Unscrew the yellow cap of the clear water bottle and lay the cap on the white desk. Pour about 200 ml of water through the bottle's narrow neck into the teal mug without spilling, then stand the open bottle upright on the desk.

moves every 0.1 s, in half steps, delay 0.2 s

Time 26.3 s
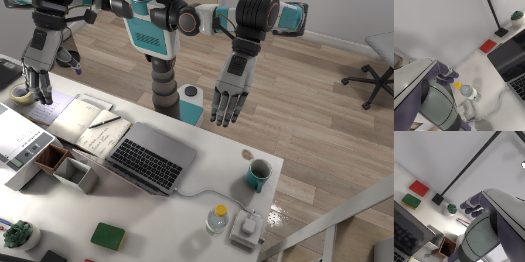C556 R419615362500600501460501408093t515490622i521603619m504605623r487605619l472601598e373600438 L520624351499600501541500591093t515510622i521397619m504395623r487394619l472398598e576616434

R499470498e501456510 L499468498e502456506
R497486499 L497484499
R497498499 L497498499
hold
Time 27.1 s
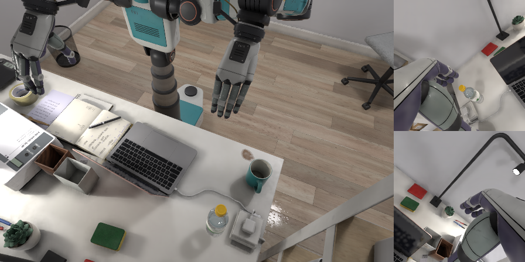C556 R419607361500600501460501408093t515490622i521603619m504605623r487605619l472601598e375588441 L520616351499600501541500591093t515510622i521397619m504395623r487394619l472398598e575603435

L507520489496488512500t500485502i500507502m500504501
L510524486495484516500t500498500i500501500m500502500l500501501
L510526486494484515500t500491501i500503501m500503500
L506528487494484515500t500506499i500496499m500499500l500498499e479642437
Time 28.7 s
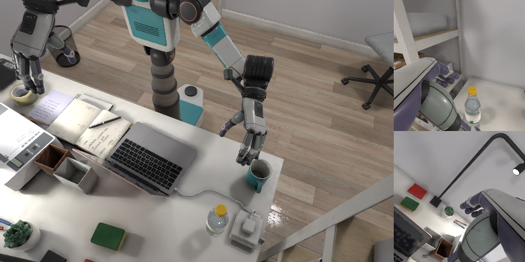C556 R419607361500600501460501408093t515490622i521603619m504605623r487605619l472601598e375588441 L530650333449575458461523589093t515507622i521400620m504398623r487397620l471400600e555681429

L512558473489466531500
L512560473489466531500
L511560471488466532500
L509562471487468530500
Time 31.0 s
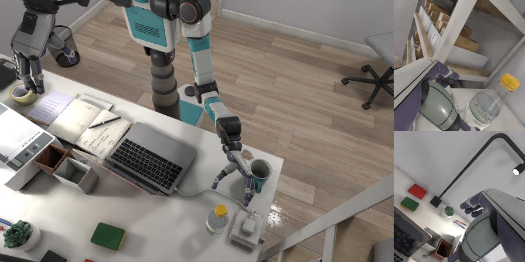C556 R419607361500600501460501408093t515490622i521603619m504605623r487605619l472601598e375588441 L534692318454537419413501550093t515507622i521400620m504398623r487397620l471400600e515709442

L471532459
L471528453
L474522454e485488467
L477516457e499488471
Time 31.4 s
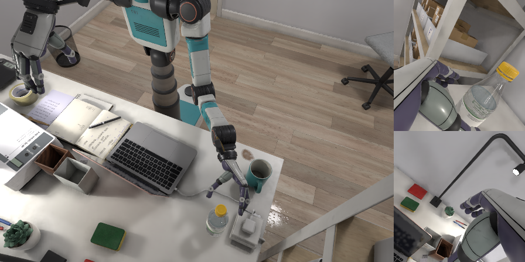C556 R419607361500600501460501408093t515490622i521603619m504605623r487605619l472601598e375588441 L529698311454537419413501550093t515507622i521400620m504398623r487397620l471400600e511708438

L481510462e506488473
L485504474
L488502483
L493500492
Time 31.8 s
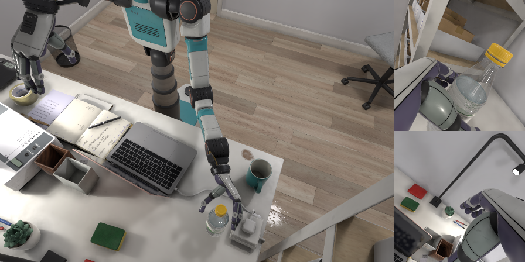C556 R419607361500600501460501408093t515490622i521603619m504605623r487605619l472601598e375588441 L524702301454537419413502550093t515507622i521400620m504398623r487397620l471400600e509705431

hold
L501500502
Lt500498500i500502500m500501500r500501500l500501501
Lt500494500i500504501m500505500r500504500l500503502
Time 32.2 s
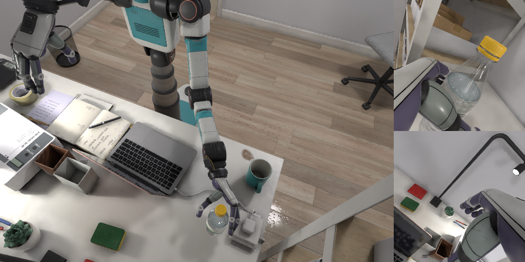C556 R419607361500600501460501408093t515490622i521603619m504605623r487605619l472601598e375588441 L522703299454537419413502550093t515507622i521400620m504398623r487397620l471400600e508704429

Li500503501r500504500
Lt500495500i500499500m500505500r500504500l501504502
Lt500495500i500499500m500505500r500504500l501504502
Lt500495500i500503501m500505500r500504500
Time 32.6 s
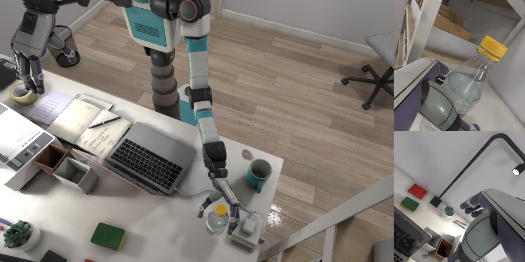C556 R419607361500600501460501408093t515490622i521603619m504605623r487605619l472601598e375588441 L522703299454537419413501550084t515502622i521403621m504402623r488401620l471403601e508704429

Lt500495500m500505500r500504500l500504502
Lt500496500i500504501m500505500r500504500l500504502
Lt500497500i500505501m500505500r500504500l500504502
Lt500497500m500505500r500504500l500504501
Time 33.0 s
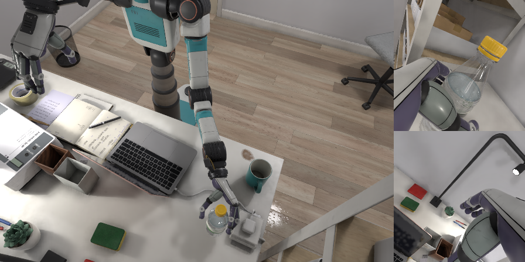C556 R419607361500600501460501408093t515490622i521603619m504605623r487605619l472601598e375588441 L522703299454537419413501550075t515496622i521405621m504407623r488406620l472408603e508704429

Li500499500m500505500r500504500l500504501
Lt500498500m500505500r500504500l500503501
Lt500498500m500505500r500504500l500499500
Lt500498500m500505500r500504500l500499500
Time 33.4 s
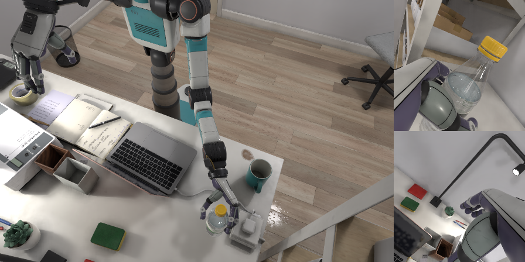C556 R419607361500600501460501408093t515490622i521603619m504605623r487605619l472601598e375588441 L522703299454537419413501550068t515493622i521406622m504413623r488411620l472413605e508704429

Lt500497500m500500499r500504500l500502501
Lt500497500m500499500r500504500l500504501
Lt500497500r500499500l500504501
Ll500504501
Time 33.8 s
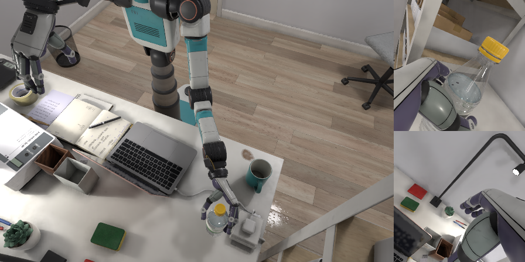C556 R419607361500600501460501408093t515490622i521603619m504605623r487605619l472601598e375588441 L523703299454537419413502550065t515490622i521405622m504416623r488415620l472414605e508704429

Lt500498500l500501500
Ll500501500
Lt500498500r500499500l500501500
Ll500499500
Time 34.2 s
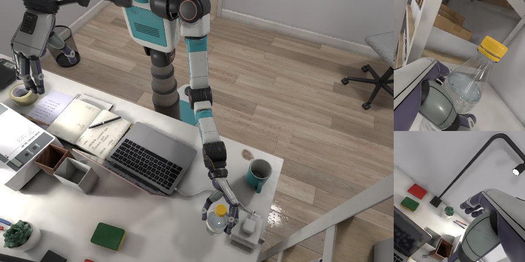C556 R419607361500600501460501408093t515490622i521603619m504605623r487605619l472601598e375588441 L523703299454537419413501550063t515488622i521405622m504414623r488413620l472417606e508704429

hold
hold
Ll501502501
Lr500499500l501504501
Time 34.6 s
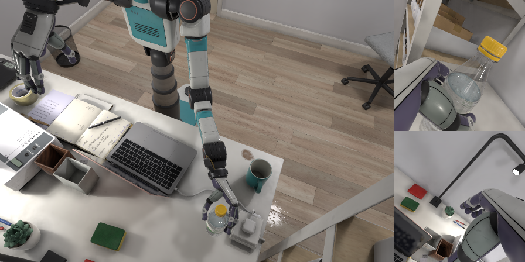C556 R419607361500600501460501408093t515490622i521603619m504605623r487605619l472601598e375588441 L522703299454537419413501550062t515486622i521405621m504414623r488412620l472416606e508704429

Lt500501500
Lt501487498i500509501m500505499r500501500l500496499
Lt502470492i499518502m500510498r500504500
Lt504458484i499525501m500514497r500506500
Lt503461486m500515498r500506500
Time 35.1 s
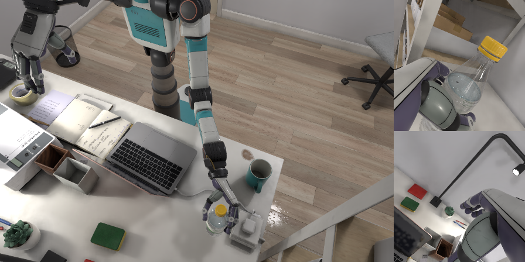C556 R419607361500600501460501408093t515490622i521603619m504605623r487605619l472601598e375588441 L522703299454537419413501550057t516484622i521409622m504415623r488412620l472417606e508704429

Lt504460484i500521500m500518497r500506500l500502501
Lt503461484r500506500
hold
Lt503460483r500506499l500503501
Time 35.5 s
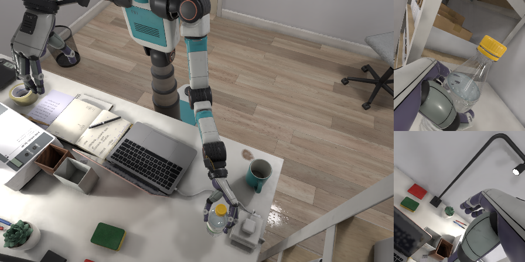C556 R419607361500600501460501408093t515490622i521603619m504605623r487605619l472601598e375588441 L522703299454537419413501550050t516480622i521414623m504418623r487415620l472415606e508704429

hold
hold
Lr501507500
hold
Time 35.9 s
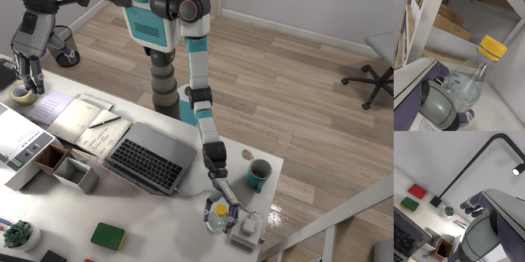C556 R419607361500600501460501408093t515490622i521603619m504605623r487605619l472601598e375588441 L522703299454537419413502550049t516480622i521414623m504418623r487415619l472418606e508704429

Rr500499500
Ri501500500m501500500r500482503l500494503
Ri502500500m502500500r501452496l501474507
Rr502437476l507445495
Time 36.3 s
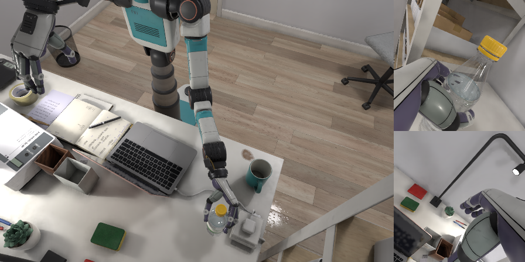C556 R419607361500600501460501408093t515490622i521603619m504605623r487605620l472601598e375588441 L522703299454537419413502550049t516481622i521414623m504418623r488416620l472418606e508704429

Ri502500500r503446462l509440475
Rr503470462l508457467
Rr501490481l504483476
Rr501498494l502495489
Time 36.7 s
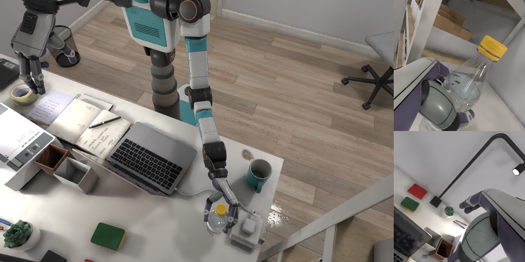C556 R419607361500600501460501408093t515490622i524603619m506605623r490538595l478542590e375588441 L522703299454537419413502550049t516481622i521414623m504418623r488416620l472418606e508704429

R499500503500502500500t500502500i500499500m500498500r500499495l502499495 L501496502
R497504505499512498500t500505500i500496501m500495500 L501488502
R494508508499524496500t500509500i500493502m500492500 L501476502
R492512515499536492500t500510500i500491503m500490500 L501448502
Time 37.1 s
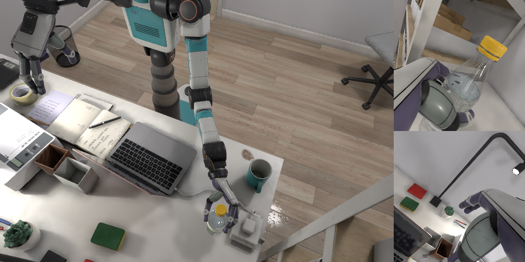C556 R419607361501600501458501409093t515491622i524603619m506604623r491532581l481533572e375588441 L522703299454537419413501550049t516481622i521415623m504418623r488416620l472418606e508704429

R492516520499548490500t500511500i500491503m500489500e505490503 L503426501t503459481i500522498m501516497r500507499l501504501
R490518520499552490500t500511500i500491502m500488500e511478507 L501402502
R490518520499552492500t500511500i500491501m500488500e515470512 L498394507t503458480i500519498
R490518520499554492500t500509500i500491501m501489500e518466515 L486400522499502498500e509490482
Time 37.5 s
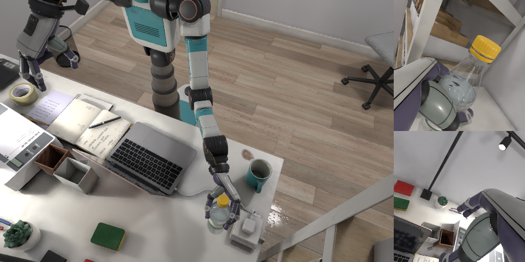C556 R417611364507600498433503426075t515503622i524593622m506592623r491532579l482533570e375587441 L523691299454537419413501550043t515479622i521419623m504423623r488417619l472418606e508703427

R490516520499554490500t500507500i500495500m501495500e520468514 L471414539498504494500i500516499m500513497r500507500
R491516522501552489500t500505500i500496500m500496500e518476509 L458434556497506492500
R488516521501552489500e517480507 L447450569497508492500
R488518521502552489500t500499500i500496500e516484505 L439464576497508491500
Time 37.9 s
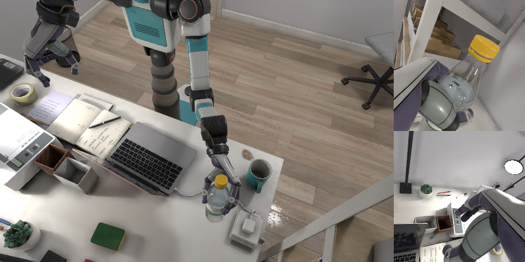C556 R416615369513599493409509459054t515513622i524583623m507581623r491532579l482533570e379580444 L519670305454537419414504551042t515478622i521420623m505423623r487417619l472419606e509701423

R490516520504552486500t499500500m500499500e516486505 L436474579495508491500e500524542
R490518520506552485500t500499500i500501500 L431480576497508491500e515522544
R490518520508550485500t500509499i499496500m500494499r500499498l501499499 L426486574496510489500e510518541
R490520520508550485500t500500499i500499500m501500500r500499499l500500501e499506496 L423492571496510489500e520514540
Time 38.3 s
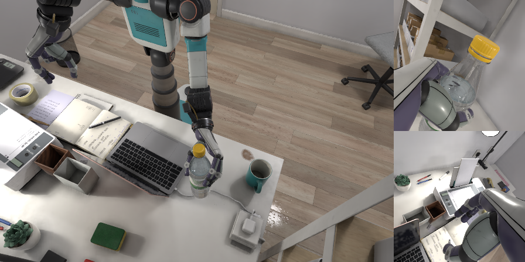C556 R413619373519598489402519498050t515515622i524580623m506579623r491532579l482533570e383577445 L505663322452538421417511555042t515479622i521419623m505423623r487418619l472419607e507705431

R488520521508552485500t500504499m500498499l500500501e501496504 L419500567496510489500e513514538
R490518520508550485500t500497500m500503500 L420506563496510489500e498514539
R490516520508550485500 L417510560496512489500e509510533
R487518519509550484500 L414516552496512487500e508508531
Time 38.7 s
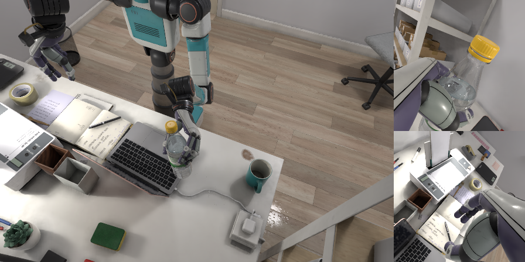C556 R412624377525596485412529537045t515518621i524579623m506577622r491531578l482532570e383577445 L488662337450540423423520560042t515479622i521419623m505424623r487418619l472419607e510709440

R490520520509550482500 L415522548496510487500e508506525
R490520520511550482500 L415526548496510489500e508504518
R490520520514548480500 L415528548496512489500
R490520520514546480500 L412526547496512487500e491506516
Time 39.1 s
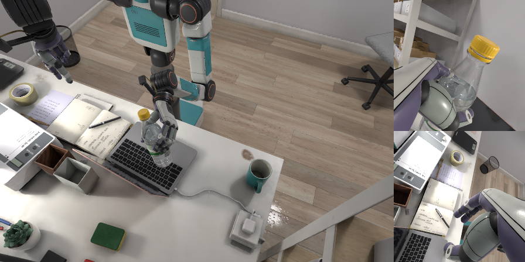C556 R410628381531593480438536570048t515516622i524579623m506579623r491531578l482532570e378580445 L470666348448541425430529565042t515479622i521420623m505424623r487418619l472419607e511711446

R487520519514546480500 L412526547496510487500e496500501
R489520518514548480500 L414528546496510487500e492502503
R492522520514548480500 L414530544496512487500r501507500l503503501e494500494
R494524519513546481500 L414528544497512486500e487498487
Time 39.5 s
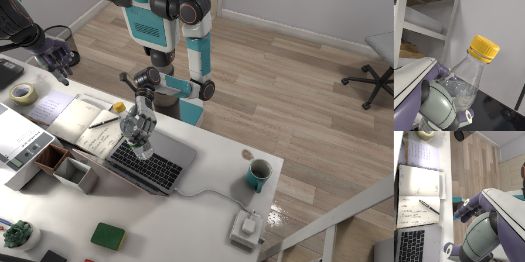C556 R407633385537590477473534590048t515516622i524579623m506579623r491531578l482532570e370584446 L450672359447544427438538568042t515479622i521420623m505424623r487418619l472419607e510712450

R500530513511540482500 L417524541498510488500e485494475
R510540503508526487500 L432518536497508491500e485496480
R517546494504512494500 L454512526497506492500
R520540491 L477504514
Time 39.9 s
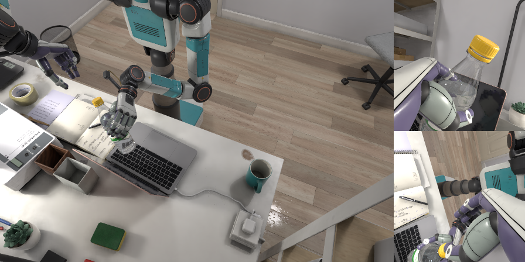C556 R407639388541587472508527596048t515516622i524579623m506579623r491531578l482532570e361589450 L431678368446546430447546571042t515479622i521420623m505424623r487418620l472419606e506711448

R515524493 L494498506
R508512497 L501498502500502500500
hold
hold
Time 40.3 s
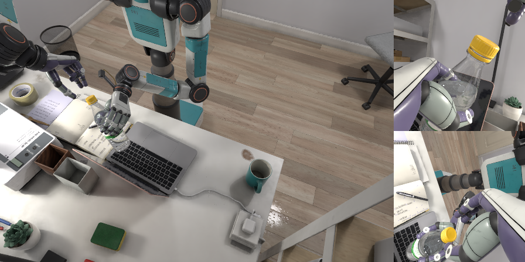C556 R410646386541587472511525596048t515516622i524579623m506579623r491531578l482532570e361593447 L427680371446547431449547572042t515479622i521420623m505424623r487418620l472419607e504712447

hold
L501496502499500498500
hold
R501496502
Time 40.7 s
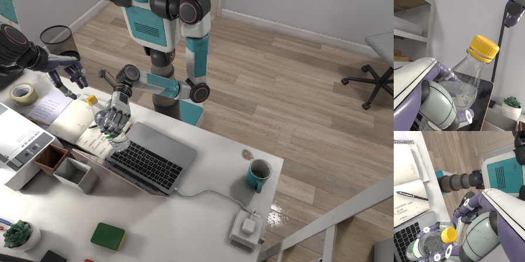C556 R411647386541587472511525596048t515516622i524579623m506579623r491531578l482532570e361593447 L427680371445547431450547572042t515479622i521420623m505424623r487418620l472419607e504712447

hold
hold
hold
R516512505496502501500t500503500i500497500m500497500
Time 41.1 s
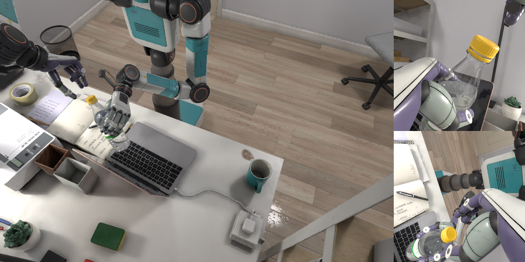C556 R411647386541587472511525596048t515516622i524579623m506579623r491531578l482532570e361593447 L427679371445547431450548572042t515479622i521420623m505424623r487418620l472419606e504712447

R531524511493504504500t501510499i499495500m500495500r500500498l501500499
R530526509493502504500t500501500i500499500m500499500r500500499l501500500
R522524501t500503500i500497500m500498500
R512522498498500501500t499497501i500501500m500501501l500500501
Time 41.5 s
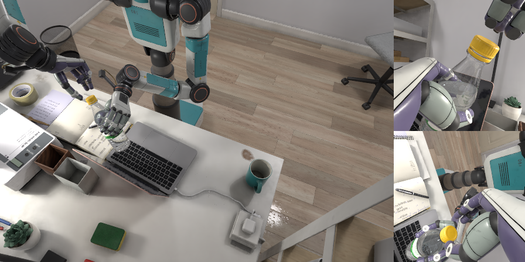C556 R415650387539587469512529595039t516521621i523575623m506576623r491531578l482532570e361593447 L427679371445547431450548572042t515479622i521420623m505424623r487418620l472419607e504712447

R507516496
Ri500501500
Lm499512497l501503501
Rt500503500i500497500m500497500
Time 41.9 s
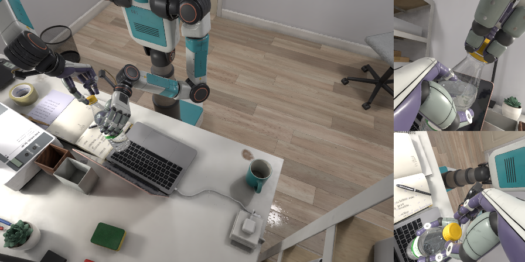C556 R417655386538586468512530595042t515519622i523576623m506576623r491531578l482532570e362594446 L427679371445547431450548572042t515479622i521420623m505424623r487418620l472419607e504712447

Rt500506500i500493500m500493500 L501498502
Rt500509500i500492500m500490500
Rt500505500i500493500m500493500
Rt500499500i500494500m500494500
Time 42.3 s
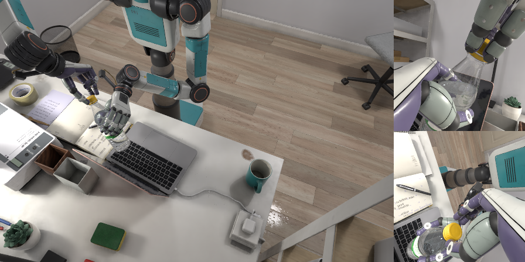C556 R417655386539586468512530595037t515521622i523573623m506574623r491531578l481532570e362594446 L427679371445547431450548572042t515479622i520420623m504424623r487418620l472419607e504712447

R503500501t501510497i500494499m500495498r500500499l501500500
Rt503528489i498487496m499488494r500499496l501500497
Rt506542478i497481493m499481490l502499496 Lt502458481i501517499
Rt506542478i497479493m499480490r500499496
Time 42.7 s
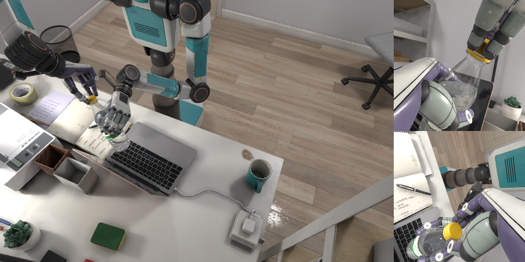C556 R418655386539586468512530595026t515525622i524566623m506565623r491531578l482532570e362594446 L427680371445547431450548572042t515479622i520420623m504424623r487418620l472419607e504712447

Rt506542478i497477492m499479490r500499496l502500496
Ri497476492r500499496l502500496
Rt506539479m501480490r500499496
Rt505533485i497478494m505489495r500499496l501499496
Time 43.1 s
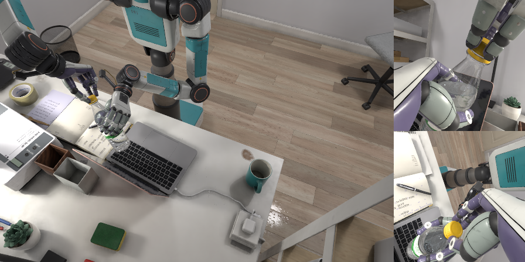C556 R418655386539586467512530595022t514528621i524566623m504564622r491530574l483531565e362594446 L427679371445547431450548572042t515479622i521420623m504424623r487418620l472419607e504712447

Rt503522491i497486496m504494497l501500498
Rt499508498i498495499m499497499r500501500l500500501 L502498499502500499500i500515499m500510498
Rt498500500i499500500m496499500r500501502
R499498503
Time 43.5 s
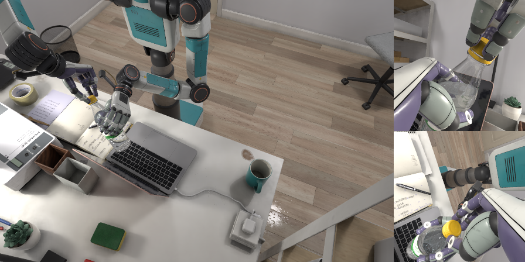C556 R418655386539586468512530595021t517528621i525568623m504561621r491529570l484531560e362594445 L427680371445547431450548572042t514480622i521421623m504424623r488418620l472419607e504712447

Rt499500499i500501500m498500499
hold
Rt499498499i500503500m500504500r500500501l500500502
Rt499496500i500505500m501509501r500500502
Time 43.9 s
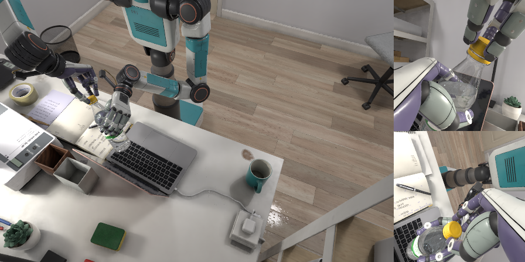C556 R418655386539586468512530595024t515526622i524569623m500561621r491530572l484531562e362594446 L427680371445547431450548572042t515479622i521421623m504424623r488418620l472419607e504712447

Ri499504500m502509502r500501503l499501504
Rt500498501i499501500m504507502r500501503l499501504
Rm505504501r500501503l499501504
R498500501t501501500m503502500
